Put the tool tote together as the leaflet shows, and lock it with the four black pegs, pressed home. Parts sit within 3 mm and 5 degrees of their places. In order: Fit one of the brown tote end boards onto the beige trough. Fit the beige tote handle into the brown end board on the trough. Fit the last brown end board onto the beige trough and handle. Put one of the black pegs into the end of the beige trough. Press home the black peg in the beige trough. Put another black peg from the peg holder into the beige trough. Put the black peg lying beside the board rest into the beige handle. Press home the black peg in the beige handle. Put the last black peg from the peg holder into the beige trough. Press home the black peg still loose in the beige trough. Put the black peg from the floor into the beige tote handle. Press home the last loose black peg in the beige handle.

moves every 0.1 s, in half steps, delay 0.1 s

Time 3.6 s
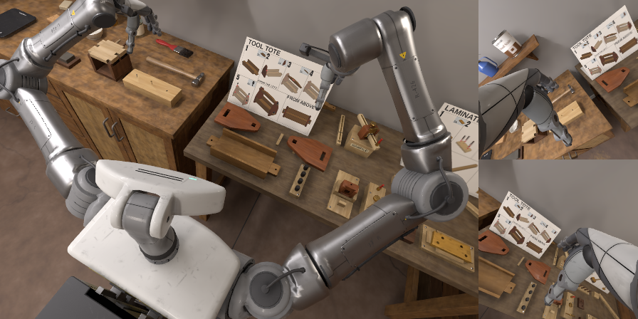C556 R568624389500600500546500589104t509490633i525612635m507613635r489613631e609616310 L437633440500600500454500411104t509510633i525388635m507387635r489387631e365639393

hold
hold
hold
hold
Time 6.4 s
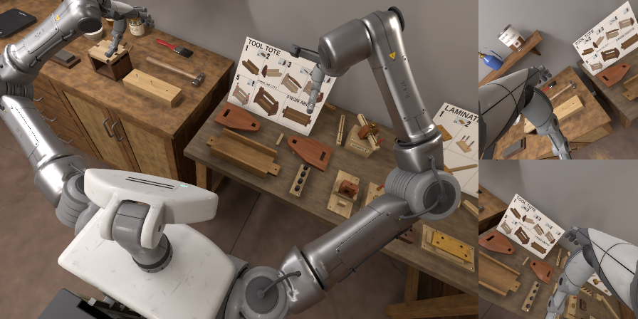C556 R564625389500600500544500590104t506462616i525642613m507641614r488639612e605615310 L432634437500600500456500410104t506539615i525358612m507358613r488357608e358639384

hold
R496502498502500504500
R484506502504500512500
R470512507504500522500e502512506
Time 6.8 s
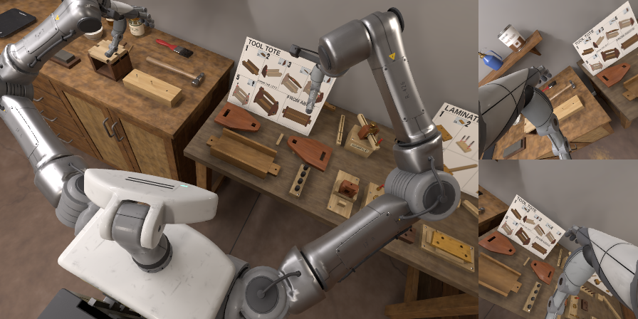C556 R563625389499600501544500590104t506461615i525643612m507643612r488643609e605616310 L432634437500600500456500410104t506539615i525358612m507358613r488357608e358639384

R456514513505500532500e504514504
R442514515507500544500e508522504
R428514513505502558500e510530504
R418508512503506572500e512538504
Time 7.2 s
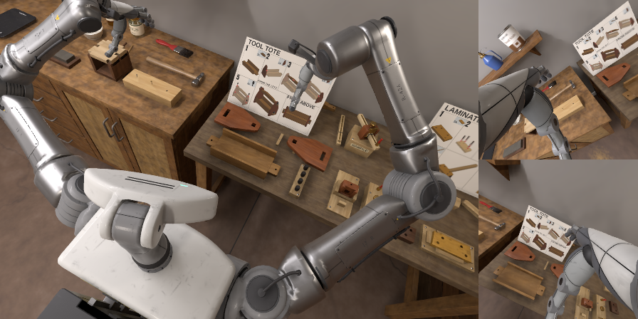C556 R550628393471595505543509590104t506461615i525643612m507643612r489643608e606619311 L432634437500600500456500410104t506539615i525358612m507358613r488357608e358639384

R412494512498512586500e514542502
R412478510490518598500e514548504
R422458510480522610500e514552504
R440440515470526621500e516558500
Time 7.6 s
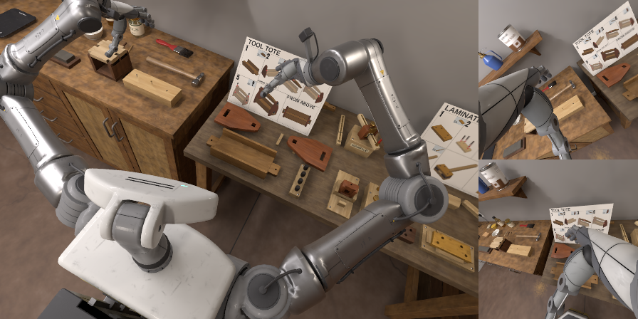C556 R531626396425566507538535586104t506461615i525643612m507643612r489643608e608627312 L432634437500600500456500410104t506539615i525358612m507358613r488357608e358639384

R468426525457532631500e518564496
R505418540445536637500e514568500
R547424557433538645500e514570496
R591446576423538651500e514574492
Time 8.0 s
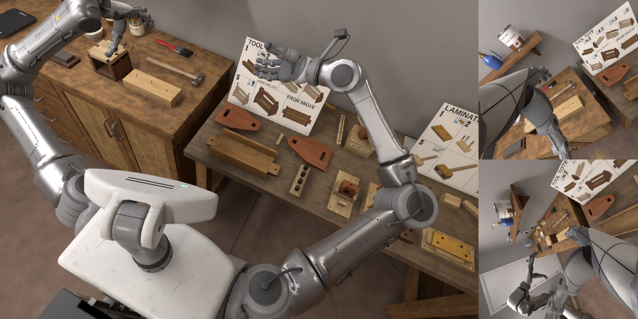C556 R524604405408471527490583555104t506461615i525643611m507643612r489643608e611638311 L432634437500600500456500410104t506539615i525358612m507358613r488357608e358639384

R630482591415538652500e512572490
R660530597411538654500e512576488
R678584597409540656500e508578486
R678630585409542654500
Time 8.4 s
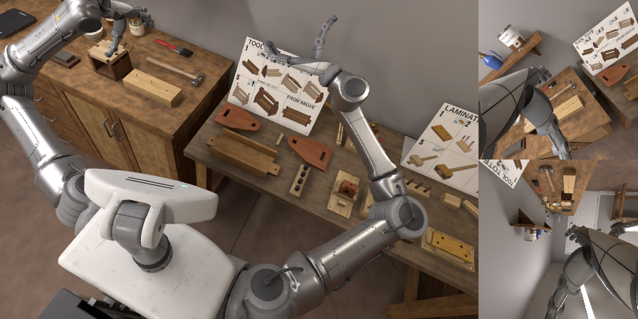C556 R557603428486441580415548520104t506461615i525643611m507643612r488643608e614652309 L432634437500600500456500410104t506539615i525358612m507358613r488357608e358639384

R665652561415544646500
R643660533421548639500
R620666506430552629500e506518484
R598670484436556619500e506512482
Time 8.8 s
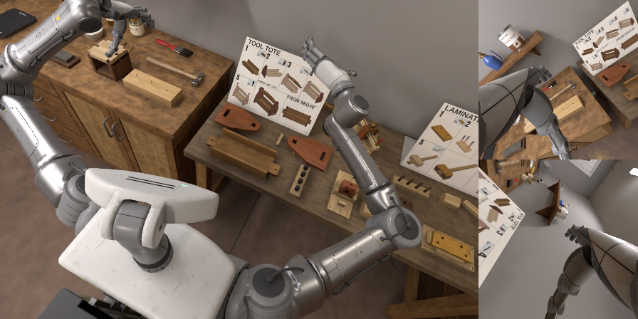C556 R590634440539508592412473540104t506461615i525643611m507643612r489643608e616661305 L432634437500600500456500410104t506539615i525358612m507358613r488357608e358639384

R581668466440558609500e504510488
R561660451444558597500e504508488
R543648439448558585500e504506490
R527628435455556569500e504500490
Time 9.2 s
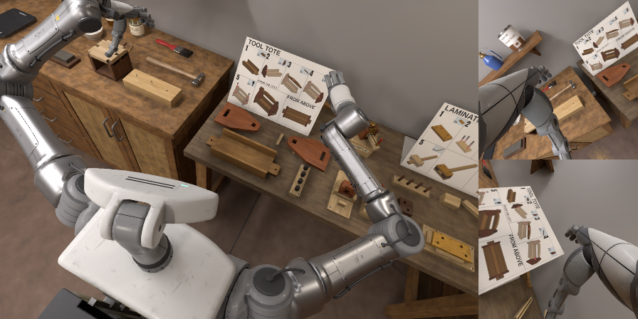C556 R608679431529582549484454587104t506461615i525643611m507643612r489643608e617664300 L432634437500600500456500410104t506539615i525358612m507358613r488357608e358638384

R517610432457552557500e502500494
R511590436463546545500e500506498
R505572442469540535500e500502500
R503554452476532526500
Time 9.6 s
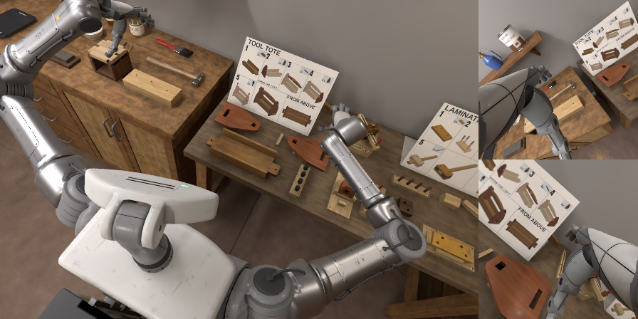C556 R610700418506598519528481594104t506461615i525643611m507643612r489643608e618665297 L432633437500600500456500410104t506539615i525358612m507358613r488357608e358639384

R501536464482522518500
R500518478488512510500
R500504490
hold
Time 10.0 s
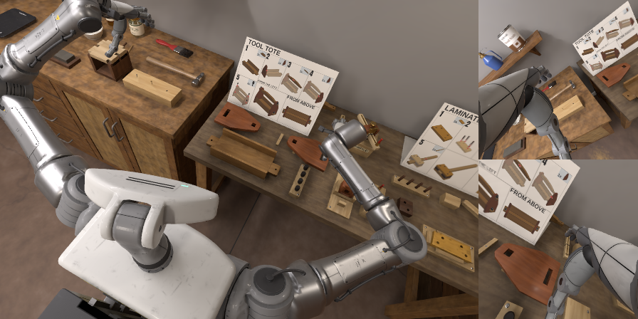C556 R610710410493600504546499589104t506461615i525643611m507643612r489643608e619666296 L432634437500600500456500410104t506539615i525358612m507358613r488357608e358639384

R500498498500500500500
R500498498
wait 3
R498496496
hold
hold
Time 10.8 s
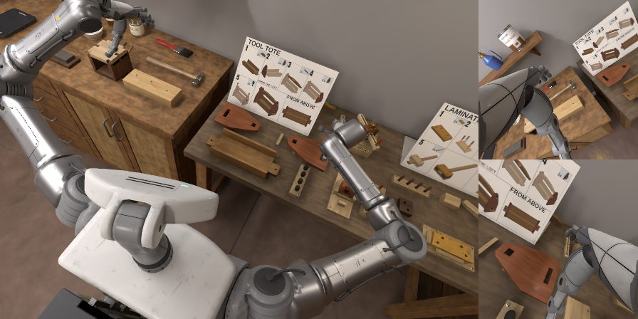C556 R610709409493600504546500589104t506461615i525643611m507643612r489643608e619666296 L432634437500600500456500410104t506539615i525358612m507358613r488357608e358639384

hold
R500520498t500501500i500497503m500496503r500496503 L518510490t500499500i500503503m500503503r500503503
R500542498t500503502i500495505m500495505r500494505 L538524485t501495503i500506506m500506506r500507507
R502552496t500504503i500495505m500495505r500495505 L558536479t501492507i500509509m500509509r500509509
R502546496t500505503i500495505m500496504r500496504 L570542475t501494504i500505505m500505505r500505505
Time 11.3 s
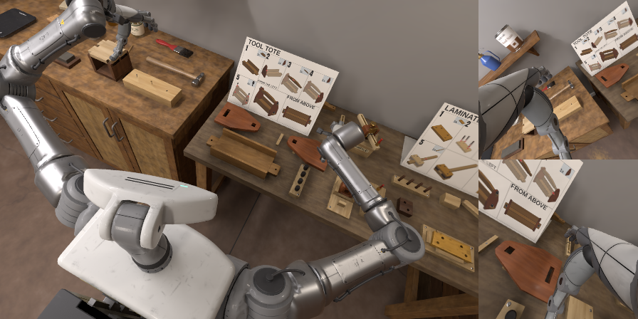C556 R610714409493600504546500589104t506462616i525640614m507640615r489640611e618668296 L436636435500600500456500410104t506537616i525361615m507361616r488360611e359640386

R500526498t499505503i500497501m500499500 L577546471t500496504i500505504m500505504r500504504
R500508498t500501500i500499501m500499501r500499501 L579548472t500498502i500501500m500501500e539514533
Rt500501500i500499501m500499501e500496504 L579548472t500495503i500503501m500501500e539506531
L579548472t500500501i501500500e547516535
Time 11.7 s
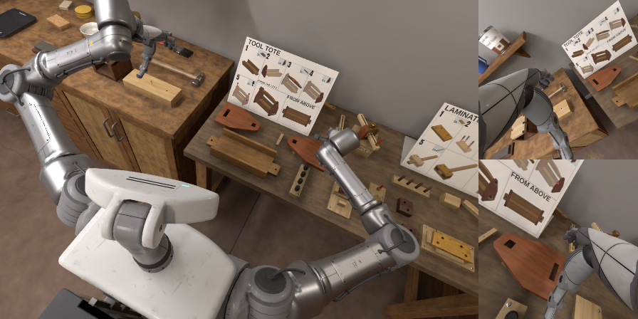C556 R610721409493600504546500589104t506467619i525635618m507637618r489636615e618672296 L453647430499600500456500410104t506530622i525368621m507368622r489367618e367643393

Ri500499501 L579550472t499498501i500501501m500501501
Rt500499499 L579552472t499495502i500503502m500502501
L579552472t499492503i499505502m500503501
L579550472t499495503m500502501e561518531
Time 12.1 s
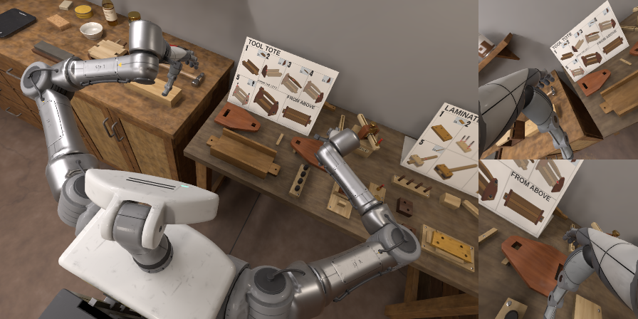C556 R610721409493600504546500589104t506468620i525635619m507635619r489636615e618671296 L470658424500600500456500410104t507527624i525369622m507368622r489367619e379648401

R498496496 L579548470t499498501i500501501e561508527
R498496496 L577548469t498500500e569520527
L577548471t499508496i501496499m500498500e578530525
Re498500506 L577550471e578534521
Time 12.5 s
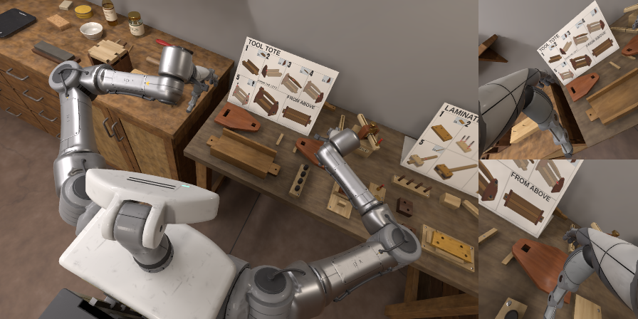C556 R610720409493600504546499589104t506468619i525635619m507635619r489636615e618671296 L488670418499600500456500410104t507522628i525372624m507370623r489367619e393651407

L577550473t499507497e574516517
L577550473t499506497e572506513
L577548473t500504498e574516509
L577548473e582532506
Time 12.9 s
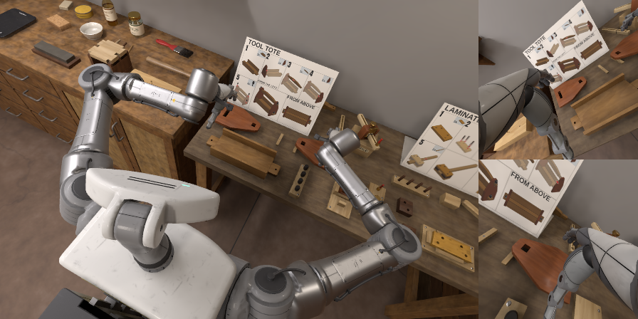C556 R610720409493600504546500589104t506468619i525635619m507635619r489636615e618670296 L505681413499600500456499410104t507529625i525369622m507368623r489367619e410655411

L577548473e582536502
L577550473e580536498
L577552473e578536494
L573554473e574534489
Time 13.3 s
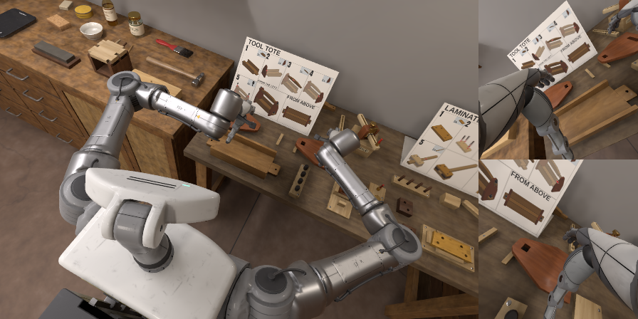C556 R610721409493600504546500589104t506468619i525635619m507635619r489636615e618670296 L523692407499600500456499410104t506531624i525369622m507368623r489367619e428661412

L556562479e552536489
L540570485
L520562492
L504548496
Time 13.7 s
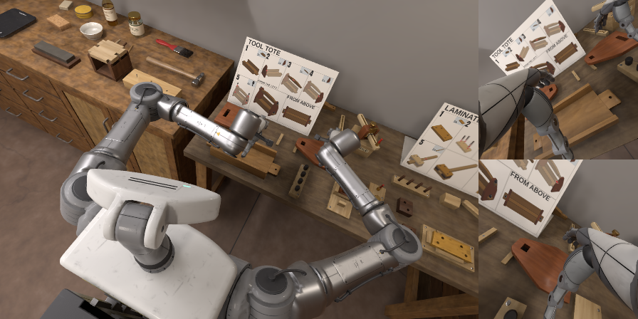C556 R610721409493600504546500589104t506468619i525635619m507635619r489636615e618670296 L536704403499600500456499410104t506531624i525369622m507368623r489367619e441669409

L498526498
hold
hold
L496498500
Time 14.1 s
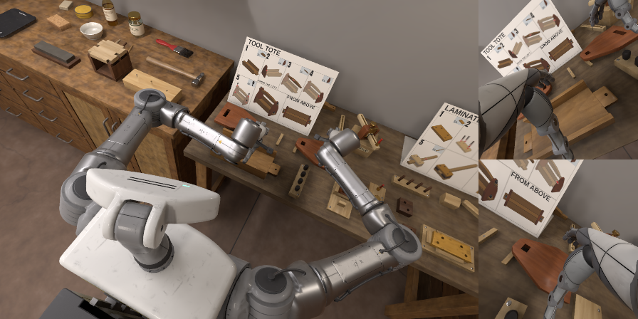C556 R610720409493600504546500589104t506468619i525635619m507635619r489636615e618670296 L538713402500600500456500410104t506531624i525369622m507368623r489367619e442673408

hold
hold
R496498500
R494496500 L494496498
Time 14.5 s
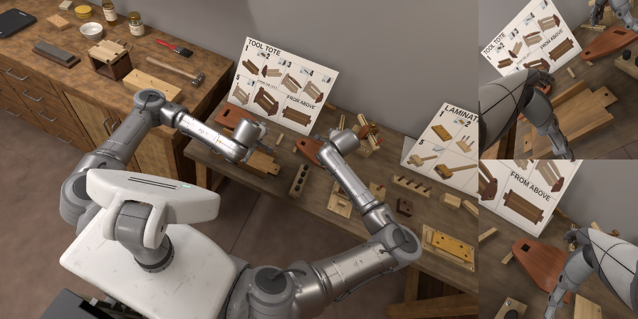C556 R610721409493600504546500589104t506468619i525635619m507635619r489636615e618670296 L538713402500600500456500410104t506531624i525369622m507368623r489367619e442673408

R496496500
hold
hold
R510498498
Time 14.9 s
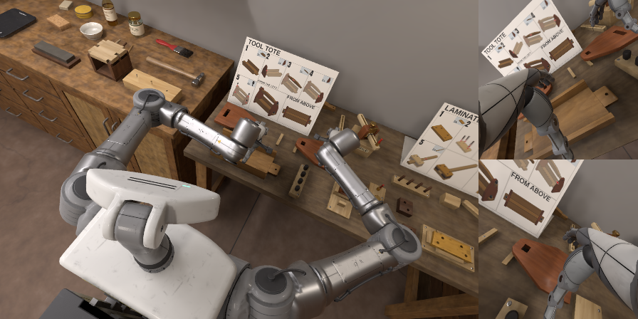C556 R610720409493600504546500589104t506468619i525635619m507635619r489636615e618670296 L537713402500600500456500410104t506531624i525369622m507368623r489367619e441673408

R524498496
R530498495498500498500
R528498497
R518496498
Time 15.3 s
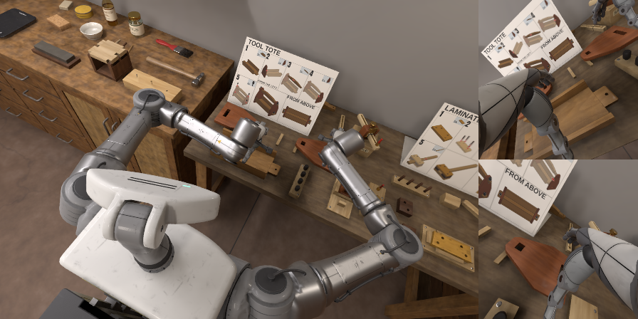C556 R614721409493600504546500589104t506468619i525635619m507635619r489636615e618670295 L537713402500600500456500410104t506531624i525369622m507368623r489367619e441673408

R504496498
hold
hold
R498520500 L496522502
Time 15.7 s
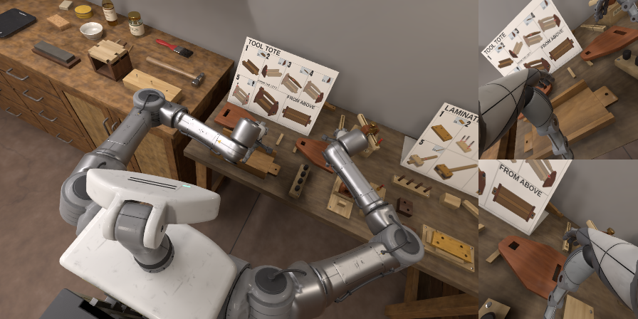C556 R617720409493600503546500589104t506468619i525635619m507635619r489636615e619669295 L537713402500600500456500410104t506531624i525369622m507368623r489367619e441673408

R500540500 L494548504
R498542502 L494558502
R496532502 L494552500
R498524498 L494542498e492520496
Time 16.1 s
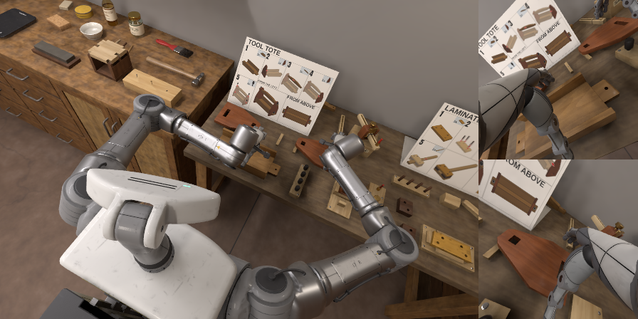C556 R617728409493600503546500589104t506468619i525635619m507635619r489636615e618673295 L537723403500600500456500410104t506531624i525369622m507368623r489367619e440679407

R498518498 L496532498
R496516498 L498516498
R496518498 L498504500
R498516500
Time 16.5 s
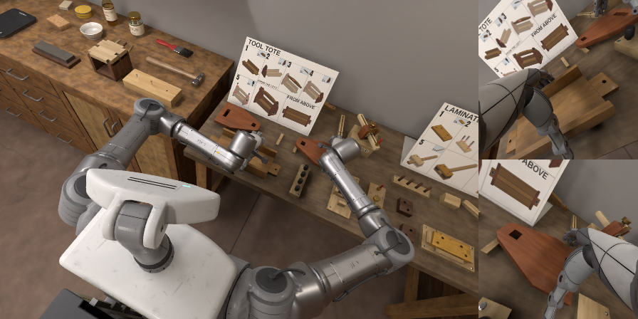C556 R617732409493600503546500589104t506468619i525635619m507635619r489636615e617676296 L537729403500600500456500410104t506531624i525369622m507368623r489367619e439682407

R498514500
R496508498
hold
R498498498
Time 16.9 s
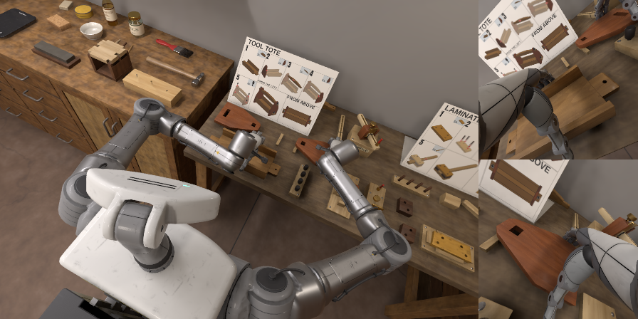C556 R617736409493600503546500589104t506468619i525635619m507636619r489636615e617678296 L537729403500600500456500410104t506531624i525369622m507368623r489367619e439682407

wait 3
Rt500502504m500496503r500497503 Lt501495502i500504503m500504503r500504503
Rt500503503i500498501m500499500r500494506 Lt500495503i499503502m500502501
Rt499508504i500495503m500498500r500494505 Lt500499501i500501501m500501501r500502501
Rt499513505i500492504m500497500 Lt500498501i500501500m500501500r500501501
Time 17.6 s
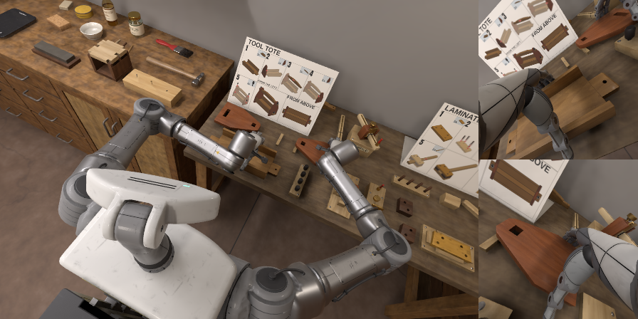C556 R617736409493600503546500589104t506469622i525635619m507634621r489635617e617678296 L537729403500600500456500410104t507528625i525371624m507370624r489369620e439682407

Rt498515507i500491504m500495502 Lt499494502i500505502m500503501
Rt498511506r500496502 Lt500502499i500501501m500501501
Rt498509504i500493503 Lt499502499i500499500m500499500
Rt497507503r500496502 Lt499496502i500502501m500501501
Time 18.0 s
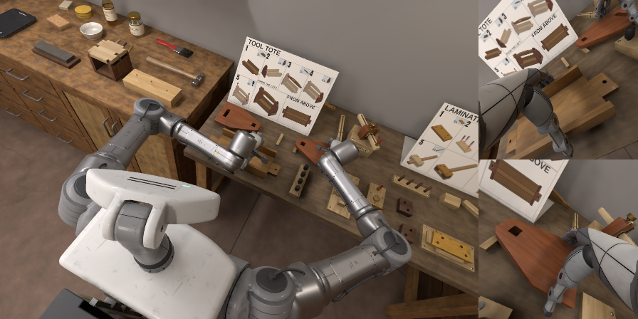C556 R617736409493600503546500589104t507479627i525630622m507631621r489630621e617678296 L537729403500600500456500410104t507524627i525374626m507373625r489371622e439682407

Rt497509502i500491504m500497501r500496502 Lt500501499i500500501m500501501r500503501
Rt496513505i499489505m500497502r500495502 Lt500498499i500502502m500504503r500504502
Rt496512504 Lt500500499i500500501m500501501r500503502
Rt496515504i500488506m500495503 Lt499493502i500506502m500504501
